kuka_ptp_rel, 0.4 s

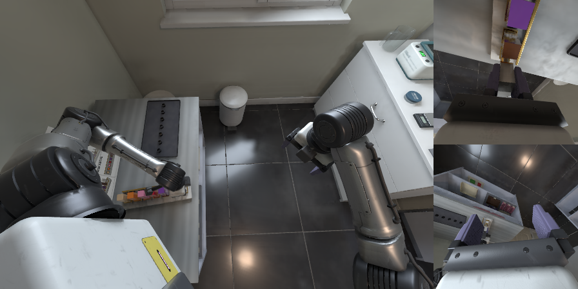R joints 62 8 -60 95 62 -115 73, 493 18 381, 0 0 -100, 0 -100 0, 94. L joints -2 57 -60 135 23 -82 37, 172 241 113, 0 0 -100, 52 85 0, 24. Torso joints 521. Base. Camera 198 45 856, 26 30 -92, 76 -65 0

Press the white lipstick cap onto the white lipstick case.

L: PTP_REL {A1 -0.11, A2 -0.59, A3 -0.24, A4 -1.64, A5 -0.42, A6 1.06, A7 -0.46}
L: GRIP(15.7)
